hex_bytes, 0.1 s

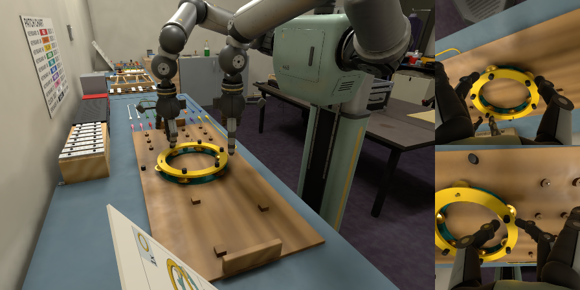R -155 347 766, 0 100 1, -40 -1 92, 26, tips 0 -23 145, 23 103 129, 0 21 147, -23 102 129. L 41 317 697, 0 100 3, -4 3 -100, 100, tips 0 60 145, 23 -103 129, 0 -58 147, -23 -102 129. Base. Camera 1239, 0 43 90, 100 0 0

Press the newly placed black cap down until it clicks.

80980D7F6800800800CB580080080080080080080080080080080080080080080080080080033B800800800800800800800800800800800800800800800
